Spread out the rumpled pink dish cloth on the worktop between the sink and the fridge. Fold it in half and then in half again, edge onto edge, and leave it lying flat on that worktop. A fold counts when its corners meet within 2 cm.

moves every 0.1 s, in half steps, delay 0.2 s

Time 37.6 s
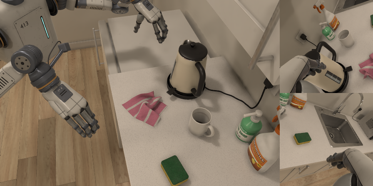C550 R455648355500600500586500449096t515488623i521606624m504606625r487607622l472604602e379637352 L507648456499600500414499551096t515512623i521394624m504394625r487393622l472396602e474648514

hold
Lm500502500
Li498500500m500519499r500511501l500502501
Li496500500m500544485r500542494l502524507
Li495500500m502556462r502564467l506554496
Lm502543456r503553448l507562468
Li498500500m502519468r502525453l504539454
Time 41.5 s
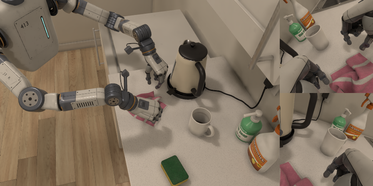C550 R513699396520596521597483484016t515525624i515569625m506543574r490540566l479539560e412658379 L514695431489599487421499562016t515475624i515432625m506457575r490460566l479461560e466668507

hold
hold
R500518503500508507500t500505500i500496500 L500514500
R502536504499514514500e518488516 L503530500t501495500i501503500m500500499r500500499l500500499
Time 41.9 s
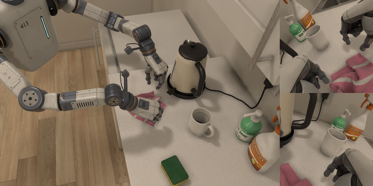C550 R512698396520596521597483484017t515524624i515569625m506543574r490540566l479539560e411659379 L514695431489598486421500562017t515476624i515431625m506457575r490460566l479461560e466669508

R502542507499516517500i500496500 L503538500t500497500i500502500r500500501l501500500
R502538504499516514500t500504500i500496500 L503536500t500496500i500502500r501500500
R500536503498510509500i500496500 L502532501t500500501r500500501
R500534500t500503500i500496500 L502530501t500497500i500503500r500500499l500500499
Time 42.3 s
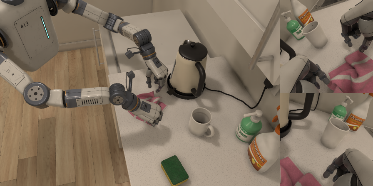C550 R512707397512597519596493473010t515530624i515565625m506543574r490540566l479539560e415657384 L514702431489598486421500562013t515472624i516433625m506457574r490460566l479461560e465671508

R500532500i500497499m500500499 L500528500t500501500i500499500m500500501r499500500l499500500
R500528500t500506498i501493498m500500497r500500497l500500498 L500526500i499500501
R499518502t500501500i500499500m499500500r500499500l501500500 L500516500i499499500
R497518498t500503499i501496499m500500499r500500499l500500499 Ll501500500
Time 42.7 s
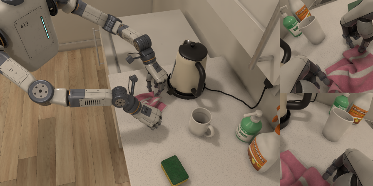C550 R513712397511598518596494472003t516533624i516560624m506543573r490540565l479539559e417658387 L514708431489599486421500562012t515472624i515433625m506457574r490460566l478461559e463673508

Rt500503500i501496499m500500497r500500497l501500497
Rr500500497l501500497 Lt500495500i500505500
R498516499m500500497r500500497 Li500504500
Rt499501500i500498500m500500497r500500497l500500498 Li500505500
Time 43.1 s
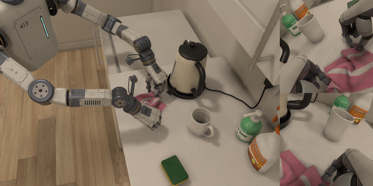C550 R513713397511598518596494472000t517539622i517555623m506543570r490540562l479539556e417659387 L514709431489599487421500562012t515472624i515434625m506457574r490460566l479461560e463673508

Rt499501500m500500497l500500498 Lt500496500i501505500
Rm500500497r500500497l500500498 Lt500496500i501505500
Rt499499501m500500497l500501498 Lt500496500i501505500
Rt498498501i499501500m500501498r500501499 Lt500496500i500505500
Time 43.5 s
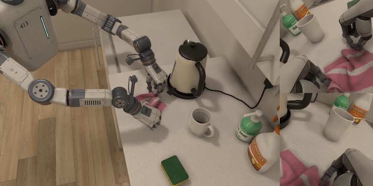C550 R513713397511598518596494472000t517540622i517554624m506544567r490540560l479539554e417659387 L514709431489599486421500562003t515466624i516441626m506457574r490460566l479461560e463673508

Rt498497501i499502501m500501500r500502500l500501500 Lt500496500i500505500
Rt498496501i499503501m500500502r500502501l500500501 Lt500496500i500505500
Rm500499503r500501502l500500502 Lt500496500i501505500
Rt498495502i499503501m500499504r500500503l500499503 Lt500495500i501505499
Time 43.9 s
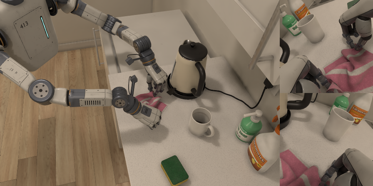C550 R513713397512598518596494472000t517540622i516555624m506544566r490541559l479540553e417659387 L514709431490599486421500562000t515462624i516446626m506457574r490460566l479461560e463673508

Rr500499503 Lt500494500i501507498
Rm500500503r500499503l501500502 Li500503499
Rl501500502 Lt501492497i501507498m500500499
Rm500500502 Lt501487495i502511496m500500497r500500497l500500497
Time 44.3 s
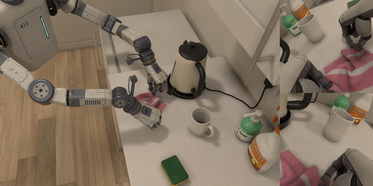C550 R513713397512598518596494472000t517539623i516556625m507543570r491541562l478539556e417659387 L514709431490599486421500562000t515462626i516448626m506457574r490460566l479461560e463673508

Ri500502501r500500501 Li502512496l501500497
Rl500500501 Lm500500497
Rm500500501 Lm500500497r500500497l501499497
Rr500500501 Lm500500497
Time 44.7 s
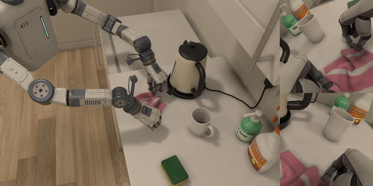C550 R513713397512598518596494472000t517539623i516557625m507543572r491541564l479539558e417659387 L514709431489599486421500562000t515462625i517449625m506457571r490460563l479461557e463673508

Lm500500497r500500497
Lm500500497r500499497l500500498
Lm500500497l500500498
Lm500500497r500499497l500500498
Lm500500497l500499498
